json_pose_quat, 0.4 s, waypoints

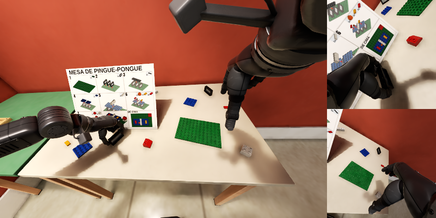R 435 -28 262, 0 0 -100, 100 0 0, 96, tips 15 -12 123, 21 106 124, 4 106 125, -13 107 122, -28 104 102. L 396 367 29, 0 0 -100, -96 27 0, 43, tips 15 -6 125, 15 -83 125, 6 -44 74, -10 -40 66, -22 -39 59. Base. Head 20 28. Camera 215 33 433, 67 30 -67, 33 -94 -9
{"right": {"position": [0.435, -0.028, 0.262], "rotation": [0.000, -0.707, -0.707, 0.002], "gripper": 0.096, "thumb": [0.015, -0.012, 0.123], "index": [0.021, 0.106, 0.124], "middle": [0.004, 0.106, 0.125], "ring": [-0.013, 0.107, 0.122], "little": [-0.028, 0.104, 0.102]}, "left": {"position": [0.396, 0.367, 0.029], "rotation": [0.003, -0.603, 0.798, 0.001], "gripper": 0.043, "thumb": [0.015, -0.006, 0.125], "index": [0.015, -0.083, 0.125], "middle": [0.006, -0.044, 0.074], "ring": [-0.010, -0.040, 0.066], "little": [-0.022, -0.039, 0.059]}, "base": [0.000, 0.000, 0.000], "head": [0.350, 0.488]}

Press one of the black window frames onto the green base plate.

{"right": {"position": [0.436, -0.028, 0.262], "rotation": [0.000, -0.707, -0.707, 0.001]}, "left": {"gripper": 0.024, "thumb": [0.017, -0.041, 0.119], "index": [0.018, -0.049, 0.118], "middle": [0.006, -0.044, 0.070], "ring": [-0.010, -0.040, 0.063], "little": [-0.021, -0.039, 0.056]}}
